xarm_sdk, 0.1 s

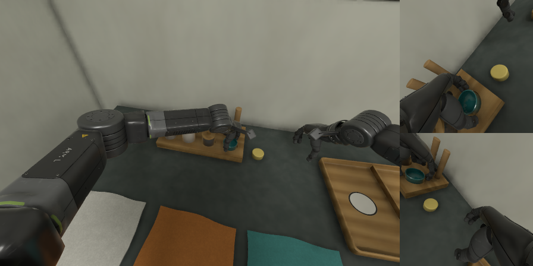R 577 -228 101, 0 0 -100, 94 35 0, 66, tips 15 7 124, 23 87 126, 6 87 125, -10 40 66, -22 39 59. L 595 24 50, 1 1 -100, -94 33 0, 65, tips 15 -6 124, 24 -87 126, 6 -87 125, -10 -40 63, -21 -39 57. Base. Head 14 43. Camera 90 19 596, 68 18 -71, 25 -97 -1
right.set_servo_cartesian([577.2, -228.4, 101.5, -179.8, 0.0, 110.4])
right.set_gripper_position(581)
right.move_thumb(15.0, 6.6, 124.3)
right.move_index(23.4, 87.3, 125.6)
right.move_middle(6.4, 87.1, 125.5)
right.move_ring(-9.9, 40.4, 65.7)
right.move_little(-21.6, 39.1, 59.4)
left.set_servo_cartesian([594.7, 24.1, 49.7, -179.8, 0.6, -109.5])
left.set_gripper_position(577)
left.move_thumb(14.9, -6.5, 124.4)
left.move_index(23.5, -86.5, 125.8)
left.move_middle(6.3, -86.9, 125.4)
left.move_ring(-10.4, -40.4, 62.7)
left.move_little(-21.3, -39.4, 56.6)
base.move(0.0, 0.0, 0.0)
head.move(14.3, 43.1)

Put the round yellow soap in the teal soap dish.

right.set_servo_cartesian([577.2, -228.4, 101.5, -179.8, -0.1, 110.4])
right.move_thumb(14.8, 6.4, 124.3)
right.move_index(23.3, 87.4, 125.6)
right.move_middle(6.5, 87.3, 125.5)
right.move_ring(-9.9, 40.8, 65.6)
right.move_little(-21.6, 39.4, 58.7)
left.set_gripper_position(574)
left.move_thumb(15.3, -7.2, 124.5)
left.move_index(23.5, -86.8, 125.8)
left.move_middle(6.3, -86.5, 125.4)
left.move_ring(-10.4, -40.4, 65.6)
left.move_little(-21.4, -39.3, 59.4)
head.move(14.1, 43.1)
